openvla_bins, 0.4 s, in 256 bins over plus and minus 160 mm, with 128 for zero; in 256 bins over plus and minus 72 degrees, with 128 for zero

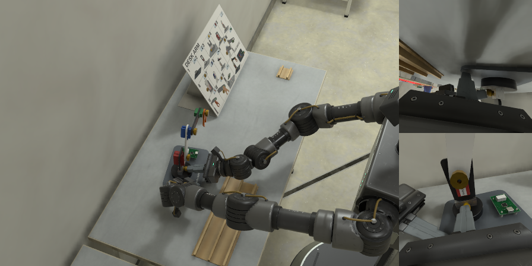R -35 141 1944, -91 6 42, 22 -77 60, 0. L -13 205 1922, 42 -6 91, -83 -43 36, 0. Base. Camera 1657, -3 -62 -78

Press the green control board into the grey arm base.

126 130 131 128 129 127 0 128 128 128 128 128 128 2 128 128 128
